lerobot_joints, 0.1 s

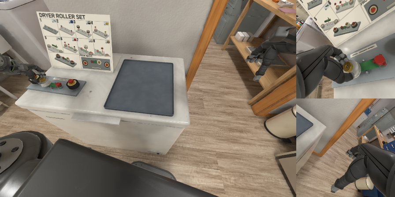R joints 134 56 -114 117 86 -72 60, 497 -211 1093, 0 0 -100, 100 0 0, 81, tips 13 -10 103, 18 89 104, 3 89 105, -11 90 102, -24 88 86. L joints 76 107 -85 84 91 -47 6, 354 682 916, -3 -1 -100, -89 -45 3, 30, tips 14 -20 104, 19 -62 105, 5 -62 105, -8 -34 51, -19 -35 45. Torso joints 658. Base. Camera 121 23 1319, 56 18 -81, 30 -95 0
{"right_j1.pos": 134.3, "right_j2.pos": 56.3, "right_j3.pos": -113.7, "right_j4.pos": 116.8, "right_j5.pos": 85.6, "right_j6.pos": -72.5, "right_j7.pos": 60.2, "right_grip.pos": 100, "right_thumb_x.pos": 12.6, "right_thumb_y.pos": -10.3, "right_thumb_z.pos": 103.3, "right_index_x.pos": 17.7, "right_index_y.pos": 89.0, "right_index_z.pos": 104.3, "right_middle_x.pos": 3.3, "right_middle_y.pos": 89.5, "right_middle_z.pos": 105.3, "right_ring_x.pos": -10.5, "right_ring_y.pos": 89.9, "right_ring_z.pos": 102.2, "right_little_x.pos": -23.7, "right_little_y.pos": 87.8, "right_little_z.pos": 85.8, "left_j1.pos": 76.2, "left_j2.pos": 106.9, "left_j3.pos": -85.5, "left_j4.pos": 84.4, "left_j5.pos": 91.3, "left_j6.pos": -46.6, "left_j7.pos": 5.8, "left_grip.pos": 37, "left_thumb_x.pos": 13.6, "left_thumb_y.pos": -19.5, "left_thumb_z.pos": 104.1, "left_index_x.pos": 19.3, "left_index_y.pos": -62.0, "left_index_z.pos": 104.8, "left_middle_x.pos": 5.4, "left_middle_y.pos": -62.4, "left_middle_z.pos": 104.9, "left_ring_x.pos": -8.2, "left_ring_y.pos": -33.9, "left_ring_z.pos": 50.8, "left_little_x.pos": -18.6, "left_little_y.pos": -34.5, "left_little_z.pos": 45.2, "t1.pos": 658.3, "forward.pos": 0.0, "left.pos": 0.0, "turn_left.pos": 0.0}

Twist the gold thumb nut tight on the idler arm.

{"right_j1.pos": 134.2, "right_j2.pos": 56.3, "right_j3.pos": -113.8, "right_j4.pos": 116.7, "right_j5.pos": 85.5, "right_j6.pos": -72.4, "right_j7.pos": 60.3, "right_grip.pos": 100, "right_thumb_x.pos": 12.5, "right_thumb_y.pos": -10.3, "right_thumb_z.pos": 103.3, "right_index_x.pos": 17.8, "right_index_y.pos": 89.0, "right_index_z.pos": 104.3, "right_middle_x.pos": 3.3, "right_middle_y.pos": 89.5, "right_middle_z.pos": 105.3, "right_ring_x.pos": -10.6, "right_ring_y.pos": 89.9, "right_ring_z.pos": 102.2, "right_little_x.pos": -23.7, "right_little_y.pos": 87.8, "right_little_z.pos": 85.8, "left_j1.pos": 70.8, "left_j2.pos": 104.7, "left_j3.pos": -80.1, "left_j4.pos": 93.0, "left_j5.pos": 62.0, "left_j6.pos": -60.1, "left_j7.pos": 62.1, "left_grip.pos": 40, "left_thumb_x.pos": 12.6, "left_thumb_y.pos": -16.7, "left_thumb_z.pos": 104.1, "left_index_x.pos": 20.3, "left_index_y.pos": -62.0, "left_index_z.pos": 104.8, "left_middle_x.pos": 5.4, "left_middle_y.pos": -61.9, "left_middle_z.pos": 104.9, "left_ring_x.pos": -8.2, "left_ring_y.pos": -32.9, "left_ring_z.pos": 53.8, "left_little_x.pos": -17.5, "left_little_y.pos": -32.5, "left_little_z.pos": 47.7, "t1.pos": 658.3, "forward.pos": 0.0, "left.pos": 0.0, "turn_left.pos": 0.0}
